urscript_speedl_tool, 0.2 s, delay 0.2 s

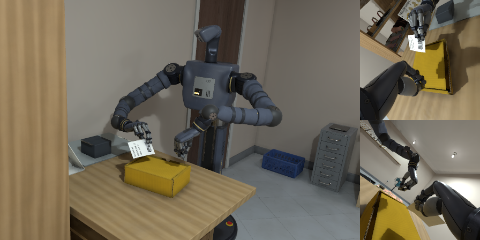R -111 482 1334, 51 62 -60, 50 -78 -37, 0, tips 14 41 124, 23 52 126, 6 52 125, -10 43 55, -22 42 51. L 49 506 1261, 3 100 1, 100 -3 8, 0, tips 15 -44 123, 24 -49 125, 6 -48 124, -10 -43 56, -22 -42 51. Base. Camera 661, 2 27 96, 100 -7 0

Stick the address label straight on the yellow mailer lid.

speedl(in_tool([0.050, 0.046, 0.083, -0.01, 0.65, -0.54]), a=5) # right
rq_move(254) # right
set_thumb([0.000, 0.000, 0.000]) # right
set_index([0.000, 0.000, 0.000]) # right
set_middle([0.000, 0.000, 0.000]) # right
set_ring([0.000, 0.000, 0.000]) # right
set_little([0.000, 0.000, 0.000]) # right
speedl(in_tool([0.001, 0.000, 0.002, 0.00, 0.00, 0.00]), a=5) # left
rq_move(255) # left
set_thumb([0.000, 0.000, 0.000]) # left
set_index([0.000, 0.000, 0.000]) # left
set_middle([0.000, 0.000, 0.000]) # left
set_ring([0.000, 0.000, 0.000]) # left
set_little([0.000, 0.000, 0.000]) # left
set_base([0.000, 0.000, 0.00])
